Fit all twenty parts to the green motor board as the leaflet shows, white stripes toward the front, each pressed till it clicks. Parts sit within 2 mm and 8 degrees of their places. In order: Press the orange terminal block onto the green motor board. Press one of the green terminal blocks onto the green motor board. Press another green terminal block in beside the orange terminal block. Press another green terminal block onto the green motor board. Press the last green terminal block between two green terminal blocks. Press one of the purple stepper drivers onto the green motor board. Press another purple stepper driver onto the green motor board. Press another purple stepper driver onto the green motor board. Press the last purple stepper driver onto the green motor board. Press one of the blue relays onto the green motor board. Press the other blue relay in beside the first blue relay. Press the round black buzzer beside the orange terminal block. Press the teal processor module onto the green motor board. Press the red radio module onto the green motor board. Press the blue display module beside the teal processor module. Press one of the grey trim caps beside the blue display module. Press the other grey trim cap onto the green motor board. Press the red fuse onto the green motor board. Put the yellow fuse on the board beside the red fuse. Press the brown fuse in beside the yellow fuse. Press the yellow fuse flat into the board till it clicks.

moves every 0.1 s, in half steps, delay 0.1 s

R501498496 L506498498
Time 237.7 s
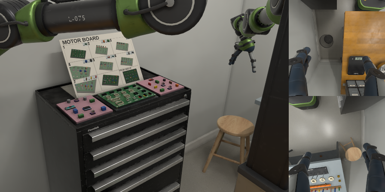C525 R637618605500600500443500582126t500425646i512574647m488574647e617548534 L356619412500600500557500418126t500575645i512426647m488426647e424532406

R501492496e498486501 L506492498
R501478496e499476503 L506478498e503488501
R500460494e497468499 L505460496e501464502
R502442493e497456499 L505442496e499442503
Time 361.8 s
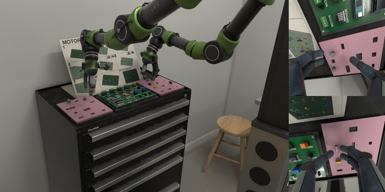C525 R510636592503600502579497561014t500484645i512515647m488515647e583581539 L438632538488599501524504403060t500539637i512462638m488462639e491550489

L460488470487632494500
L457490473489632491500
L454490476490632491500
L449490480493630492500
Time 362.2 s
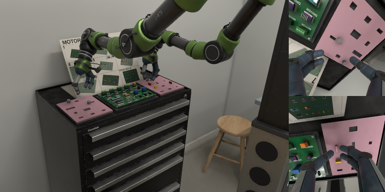C525 R510635592503600502579497561014t500484645i512515647m488515647e583581539 L432630535494600502455499411060t500539637i512462638m488462639e495560482

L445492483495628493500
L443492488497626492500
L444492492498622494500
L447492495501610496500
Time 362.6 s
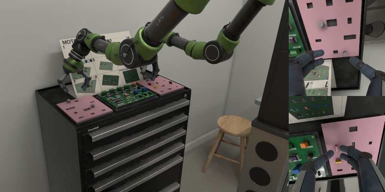C525 R510635592503600502579497561014t500484645i512515647m488515647e583581539 L423629533501600501408502461060t500539637i512462638m488462639e496567475

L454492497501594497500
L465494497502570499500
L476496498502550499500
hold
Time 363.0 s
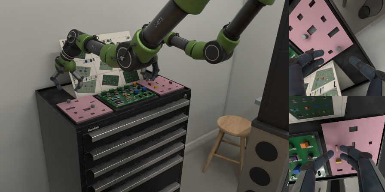C525 R510635592503600502579496561014t500484645i512515647m488515647e583581539 L416628533504600499401504512060t500539637i512462638m488462639e493568470

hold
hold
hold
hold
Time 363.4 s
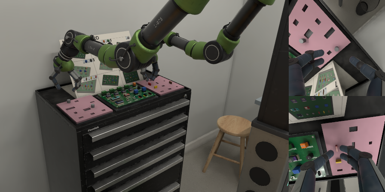C525 R510635592503600502579496561014t500484645i512515647m488515647e583581539 L415628533504600499402504518060t500539637i512462638m488462639e493568470

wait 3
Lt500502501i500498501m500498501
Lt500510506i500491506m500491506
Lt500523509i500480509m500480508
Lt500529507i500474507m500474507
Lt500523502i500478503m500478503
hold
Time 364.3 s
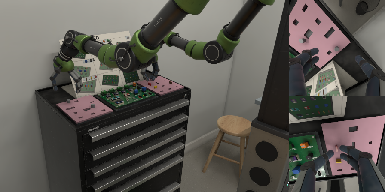C525 R510635592503600502579496561014t500484645i512515647m488515647e583581539 L415628533504600499402504518102t500561646i512442647m488442647e493568469

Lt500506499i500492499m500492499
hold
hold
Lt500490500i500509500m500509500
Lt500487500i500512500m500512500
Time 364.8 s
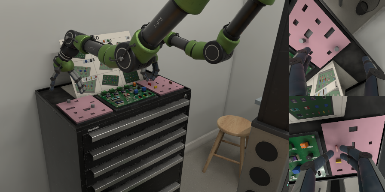C525 R510635592503600502579496561014t500484645i512515647m488515647e583581539 L415628533504600499402504518126t500575645i512427646m488426646e493568469

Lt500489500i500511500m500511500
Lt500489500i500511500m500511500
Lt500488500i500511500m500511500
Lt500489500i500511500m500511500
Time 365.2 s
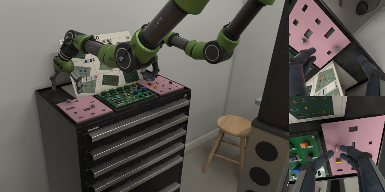C525 R510635592503600502579496561014t500484645i512515647m488515647e583581539 L415628533504600499402504518099t500559646i512443647m488442647e493568469

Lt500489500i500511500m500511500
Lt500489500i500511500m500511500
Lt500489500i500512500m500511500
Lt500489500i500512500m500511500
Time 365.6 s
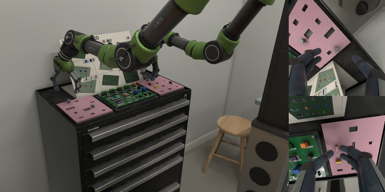C525 R510635592503600502579496561014t500484645i512515647m488515647e583581539 L415628533504600499402504518075t500547646i512455647m488454647e493568469

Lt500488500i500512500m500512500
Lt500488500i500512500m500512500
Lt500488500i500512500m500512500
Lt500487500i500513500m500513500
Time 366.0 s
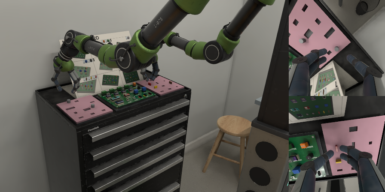C525 R510635592503600502579496561014t500484645i512515647m488515647e583581539 L415628533504600499402504518047t500532646i512469647m488468647e493568469

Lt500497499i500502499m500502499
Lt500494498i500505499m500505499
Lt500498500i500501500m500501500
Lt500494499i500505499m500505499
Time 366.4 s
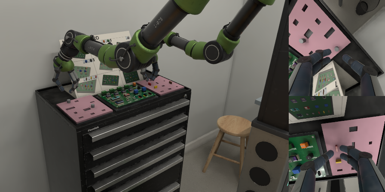C525 R510635592503600502579496561014t500484645i512515647m488515647e583581539 L415628533504600499402504518027t500522645i512478646m488477646e493568469

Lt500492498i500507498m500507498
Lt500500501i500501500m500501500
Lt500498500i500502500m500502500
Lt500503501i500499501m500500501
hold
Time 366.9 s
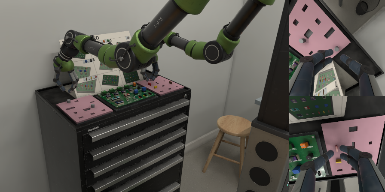C525 R510635592503600502579496561014t500484645i512515647m488515647e583581539 L415628533504600499402504518019t500518645i512482646m488482646e493568469

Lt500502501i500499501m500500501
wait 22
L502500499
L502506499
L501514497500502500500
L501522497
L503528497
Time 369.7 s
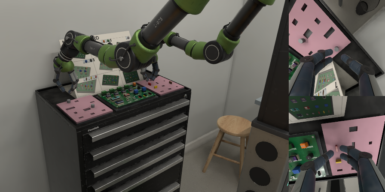C525 R510635592503600502579496561014t500484645i512515647m488515647e583581539 L415629533504600499402504518020t500519646i512482647m488482647e493568470

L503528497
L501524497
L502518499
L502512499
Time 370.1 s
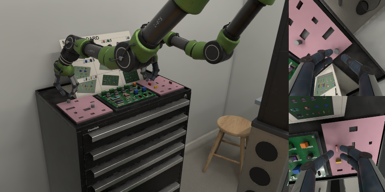C525 R510635592503600502579496561014t500484645i512515647m488515647e583581539 L415634533504600499402504518020t500519646i512482647m488482647e492567470

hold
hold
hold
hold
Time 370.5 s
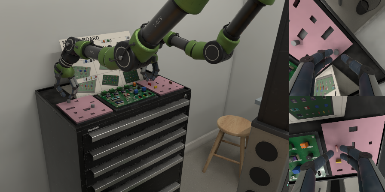C525 R510635592503600502579496561014t500484645i512515647m488515647e583581539 L415636533504600499402504518020t500519646i512482647m488482647e492567470

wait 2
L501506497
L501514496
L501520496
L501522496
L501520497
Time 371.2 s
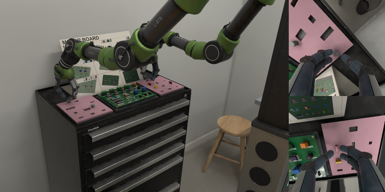C525 R510635592503600502579496561014t500484645i512515647m488515647e583581539 L415638533504600499402504518020t500519646i512482647m488482647e492567470

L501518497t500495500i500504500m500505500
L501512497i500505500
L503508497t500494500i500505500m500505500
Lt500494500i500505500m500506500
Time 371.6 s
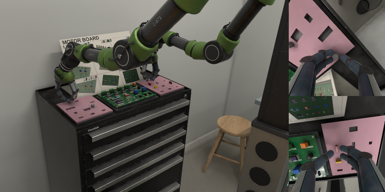C525 R510635592503600502579496561014t500484645i512515647m488515647e583581539 L415641532504600499402504518014t500516646i512484647m488485647e491566471

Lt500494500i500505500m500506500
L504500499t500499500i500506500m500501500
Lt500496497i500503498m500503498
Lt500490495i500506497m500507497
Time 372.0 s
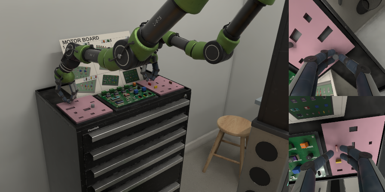C525 R510635592503600502579496561014t500484645i512515647m488515647e583581539 L415641532504600499402504518007t500513647i512489648m488488647e491566471

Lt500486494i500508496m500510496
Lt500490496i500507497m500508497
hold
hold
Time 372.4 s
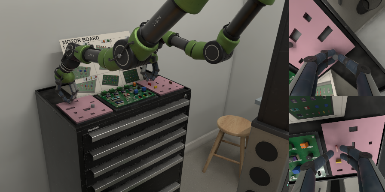C525 R510635592503600502579496561014t500484645i512515647m488515647e583581539 L415642533504600499402504518004t500511645i512488647m488489647e491566471

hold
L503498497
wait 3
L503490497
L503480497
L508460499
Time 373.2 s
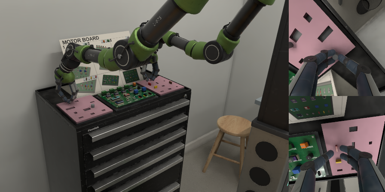C525 R510635592503600502579496561014t500484645i512515647m488515647e583581539 L415641532504600499402504518004t500511645i512488647m488489647e491566471

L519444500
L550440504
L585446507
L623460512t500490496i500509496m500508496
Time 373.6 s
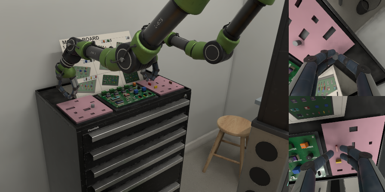C525 R510635592503600502579496561014t500484645i512515647m488515647e583581539 L417635533504600499402504518004t500511645i512488647m488489647e494569469

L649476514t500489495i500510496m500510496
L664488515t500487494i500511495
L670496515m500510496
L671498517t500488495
